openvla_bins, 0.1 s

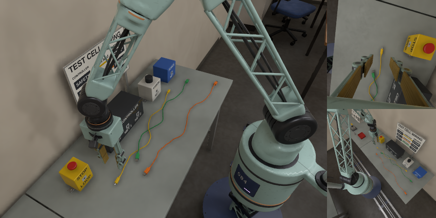R -210 210 955, 2 71 70, -93 -24 27, 60. Base. Camera 977, -2 -71 -70

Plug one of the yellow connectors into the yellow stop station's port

128 133 133 128 128 128 87 128 128 128
